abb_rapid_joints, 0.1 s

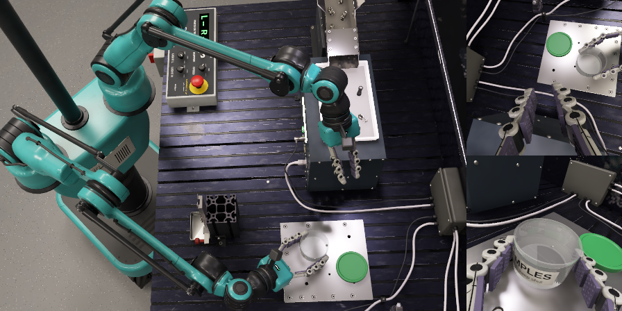R joints -10 78 118 70 71 96, 799 188 34, 17 93 -32, 98 -17 1, 73. L joints 19 40 93 20 67 134, 770 342 231, 46 -18 -87, -38 -92 -1, 24. Torso joints 55. Camera 1029 -183 1463, -37 27 -89, 71 70 -8
T_ROB_R: MoveAbsJ [-10.0,78.2,118.1,70.0,70.9,96.2], vmax, fine, tool0;
T_ROB_R: g_MoveTo 73.5;
T_ROB_L: MoveAbsJ [18.7,39.6,93.1,20.4,67.5,134.4], vmax, fine, tool0;
T_ROB_L: g_MoveTo 23.7;
Set_torso [54.8];

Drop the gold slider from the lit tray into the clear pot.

T_ROB_R: MoveAbsJ [-10.1,78.2,118.0,69.9,70.9,96.4], vmax, fine, tool0;
T_ROB_R: g_MoveTo 67.7;
T_ROB_L: MoveAbsJ [25.0,34.5,91.2,23.7,72.2,123.6], vmax, fine, tool0;
